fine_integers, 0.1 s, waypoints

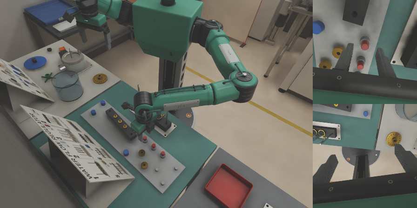R 480 -142 360, 0 0 -100, 0 -100 0, 110. L 627 151 64, 0 0 -100, -96 29 0, 43. Camera 1052 388 826, -60 -26 -75, -42 91 2
48033,-14188,36007,31415,-7,-21,11000,62719,15070,6376,-18683,25226,-4,4317

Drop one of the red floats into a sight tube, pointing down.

48046,-14219,35986,31415,-13,-5,11000,62692,15116,5782,-18713,25249,-4,4317
